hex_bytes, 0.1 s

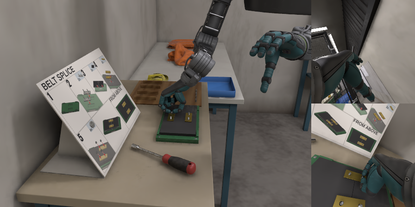R 49 458 968, -2 100 -9, -93 2 38, 1, tips 15 34 107, 19 55 108, 6 45 63, -11 43 55. L 224 179 588, -54 57 -61, 38 82 42, 96, tips 15 12 123, 21 -106 124, 4 -106 125, -13 -107 122. Base. Camera 479, -1 39 92, 100 2 0

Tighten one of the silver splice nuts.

800800800800800800FA780D7E68007FE827800800800800800800800800800800800800800000800800800800800800800800800800800800800800800
